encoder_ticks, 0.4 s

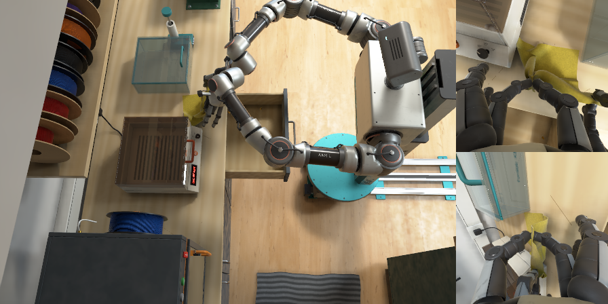R joints 98 24 -94 81 -122 65 62, 754 -87 968, 72 5 -69, -69 -4 -72, 0, tips 0 -11 144, 23 78 145, 0 4 144, -23 84 143. L joints 93 6 -79 58 -122 87 -26, 746 28 972, 51 13 -85, 25 -97 0, 0, tips 0 10 144, 23 -77 145, 0 -6 145, -23 -77 145. Torso joints 596. Base. Camera 502 708 2313, 9 -34 -94, -99 -9 -7
3165,2322,981,2966,661,2784,2751,0,0,-11,144,23,78,145,0,4,144,-23,84,143,3107,2121,1145,2708,661,3041,1748,0,0,10,144,23,-77,145,0,-6,145,-23,-77,145,596,0,0,2048

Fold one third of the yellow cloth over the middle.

3142,2357,955,3086,637,2817,2835,0,0,18,126,23,78,145,0,-33,115,-23,89,140,3055,2175,1146,2824,721,3052,1728,0,0,-19,125,23,-76,146,0,33,115,-23,-77,145,594,0,0,2048
